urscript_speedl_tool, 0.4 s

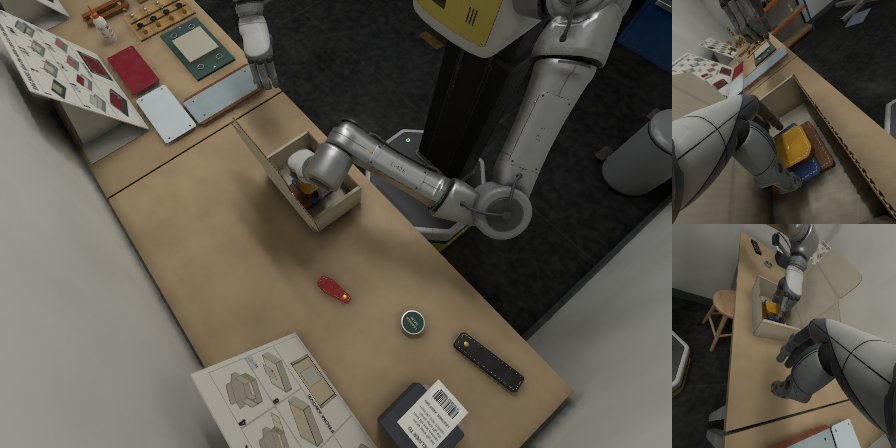R -211 710 747, 0 100 0, 12 0 -99, 31, tips 15 27 134, 25 74 136, 7 74 135, -11 74 131. L -107 807 481, -1 100 1, 64 2 -77, 55, tips 11 -2 134, 16 -100 136, 7 -47 80, -11 -43 71. Base. Camera 1654, -5 91 40, 100 5 0

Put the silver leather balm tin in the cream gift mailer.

speedl(in_tool([0.000, 0.000, 0.000, 0.00, 0.00, 0.00]), a=5) # right
rq_move(179) # right
set_thumb([0.000, 0.000, 0.000]) # right
set_index([0.000, 0.000, 0.000]) # right
set_middle([0.000, 0.000, 0.000]) # right
set_ring([0.000, 0.000, 0.000]) # right
speedl(in_tool([0.000, 0.002, -0.008, 0.00, 0.00, 0.00]), a=5) # left
rq_move(121) # left
set_thumb([0.000, 0.000, 0.000]) # left
set_index([0.000, 0.000, 0.000]) # left
set_middle([0.000, 0.000, 0.000]) # left
set_ring([0.000, 0.000, 0.000]) # left
set_base([0.000, 0.000, 0.000])
